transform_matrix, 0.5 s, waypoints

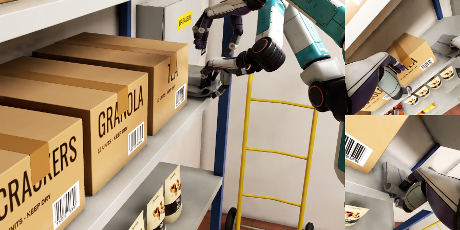R 351 -345 1339, 17 -37 -92, 37 -83 40, 30, tips 15 25 122, 21 69 123, 4 69 123, -13 69 120, -28 71 108. L 475 -120 1526, 10 -11 -99, -64 76 -15, 49, tips 15 -16 122, 21 -79 123, 4 -80 123, -12 -80 119, -28 -81 106. Camera 1100 908 1804, -42 -84 -35, -90 44 3
right matrix: 0.912 0.374 0.166 0.351 0.410 -0.835 -0.368 -0.345 0.001 0.403 -0.915 1.339; gripper: 0.030; thumb: 0.015 0.025 0.122; index: 0.021 0.069 0.123; middle: 0.004 0.069 0.123; ring: -0.013 0.069 0.120; little: -0.028 0.071 0.108
left matrix: -0.764 -0.638 0.097 0.475 -0.646 0.755 -0.112 -0.120 -0.002 -0.148 -0.989 1.526; gripper: 0.049; thumb: 0.015 -0.016 0.122; index: 0.021 -0.079 0.123; middle: 0.004 -0.080 0.123; ring: -0.012 -0.080 0.119; little: -0.028 -0.081 0.106

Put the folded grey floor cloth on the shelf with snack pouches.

right matrix: 0.912 0.374 0.166 0.348 0.409 -0.835 -0.367 -0.344 0.001 0.403 -0.915 1.342; gripper: 0.016; thumb: 0.015 0.032 0.122; index: 0.021 0.062 0.122; middle: 0.004 0.062 0.122; ring: -0.013 0.063 0.120; little: -0.028 0.065 0.108
left matrix: -0.764 -0.638 0.097 0.475 -0.645 0.756 -0.112 -0.120 -0.002 -0.148 -0.989 1.526; index: 0.021 -0.080 0.123; little: -0.028 -0.082 0.107
